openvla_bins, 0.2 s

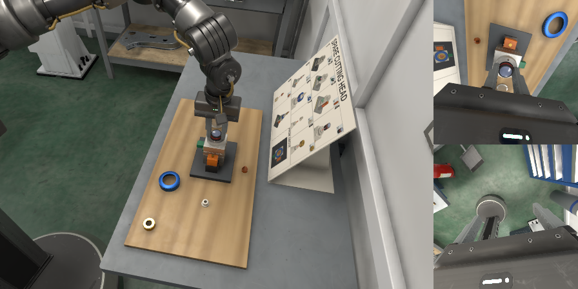R -374 356 214, -5 66 75, -35 69 -63, 110. L -1 -31 808, -4 66 75, -98 -16 8, 29. Camera 719, 5 -66 -75

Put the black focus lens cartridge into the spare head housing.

128 128 128 128 128 128 255 128 128 128 128 128 128 101
